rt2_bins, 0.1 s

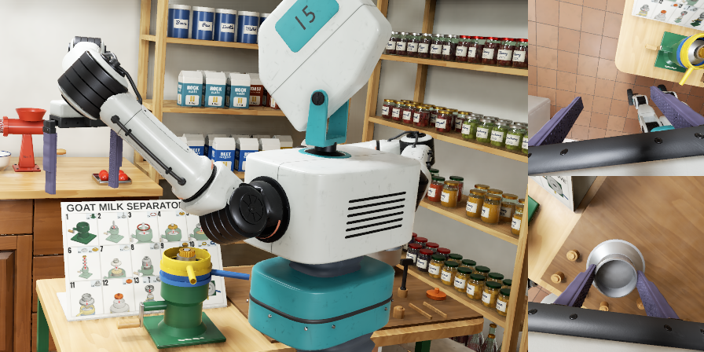R 447 -346 958, 0 -1 -100, 19 -98 1, 75. L 426 310 1208, 0 0 -100, 0 -100 0, 128. Base. Camera -799 1010 1530, 70 -69 -20, -69 -72 8

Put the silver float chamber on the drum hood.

0 129 145 136 128 128 128 126 128 128 128 128 128 128 0 128 128 128
